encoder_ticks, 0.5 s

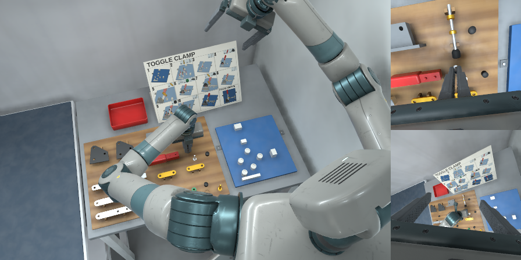R joints 84 -10 -49 69 62 -97 72, 683 221 557, 23 43 -87, -2 -89 -45, 128. L joints 25 42 -42 96 47 -89 56, 530 342 37, 0 0 -100, 38 -93 0, 6. Torso joints 927. Camera -100 211 1292, 50 8 -86, 13 -99 -1
3009,1938,1492,2837,2758,945,2869,128,2337,2527,1569,3139,2587,1037,2690,6,927

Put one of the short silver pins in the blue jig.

3009,1939,1493,2837,2758,945,2868,128,2391,2510,1578,3247,2616,907,2775,0,927
